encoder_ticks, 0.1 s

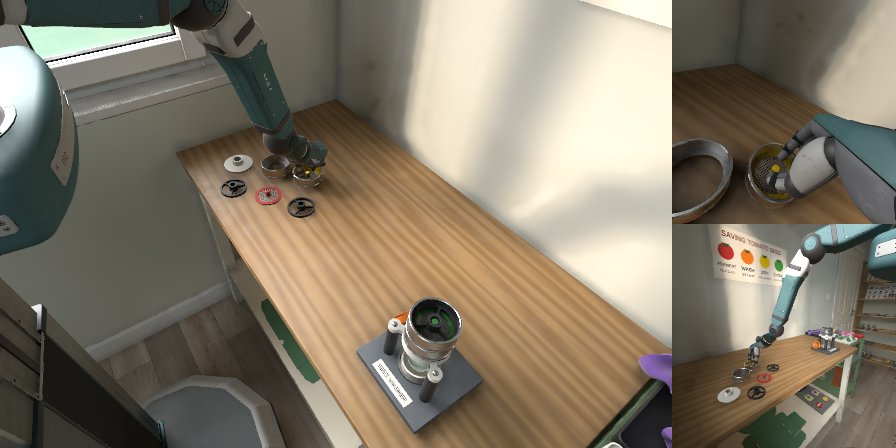R joints -33 95 65 -21 30, 565 368 38, -6 32 -95, 99 17 0, 11, tips 15 29 124, 16 65 126, 7 43 74. Torso joints 938. Camera 259 -436 718, 30 62 -72, 90 -43 0
1669,3133,2789,1805,2388,11,15,29,124,16,65,126,7,43,74,938

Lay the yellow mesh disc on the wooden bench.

1668,3145,2775,1807,2388,11,15,28,124,16,66,125,7,44,74,938
